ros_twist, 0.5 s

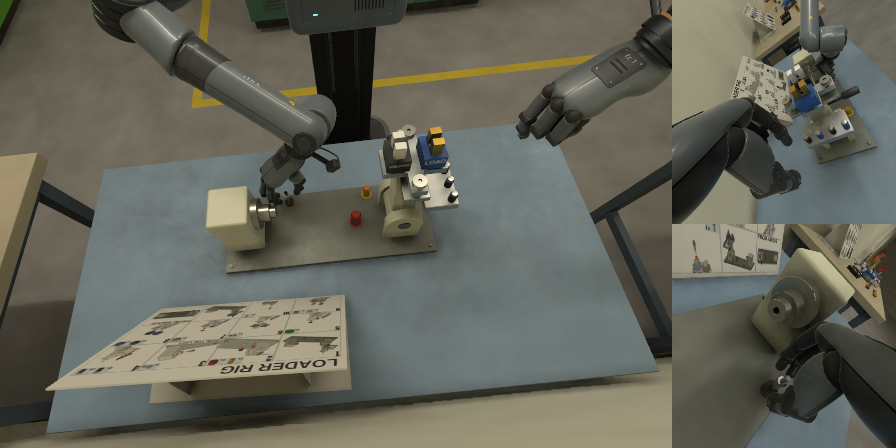R 492 -192 63, 0 0 -100, 31 -95 0, 30, tips 17 23 123, 26 70 125, 6 70 125, -13 41 67. L 590 243 343, 0 0 -100, -26 97 0, 19, tips 16 -22 124, 26 -71 125, 6 -44 75, -13 -40 66. Base. Camera 882 -75 752, -40 -1 -92, 10 99 -5

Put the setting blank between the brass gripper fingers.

right_twist: {linear: {x: 0.000, y: 0.001, z: -0.006}, angular: {x: 0.00, y: 0.00, z: 0.00}}
right_gripper: {position: 0.022}
right_thumb: {thumb_x: 0.000, thumb_y: 0.009, thumb_z: 0.000}
right_index: {index_x: 0.000, index_y: -0.009, index_z: 0.000}
right_middle: {middle_x: 0.000, middle_y: -0.009, middle_z: 0.001}
right_ring: {ring_x: 0.000, ring_y: 0.000, ring_z: 0.000}
left_twist: {linear: {x: 0.000, y: 0.000, z: 0.000}, angular: {x: 0.00, y: 0.00, z: 0.00}}
left_gripper: {position: 0.019}
left_thumb: {thumb_x: 0.000, thumb_y: 0.000, thumb_z: 0.000}
left_index: {index_x: 0.000, index_y: 0.000, index_z: 0.000}
left_middle: {middle_x: 0.000, middle_y: 0.000, middle_z: 0.000}
left_ring: {ring_x: 0.000, ring_y: 0.000, ring_z: 0.000}
cmd_vel: {linear: {x: 0.000, y: 0.000}, angular: {z: 0.000}}
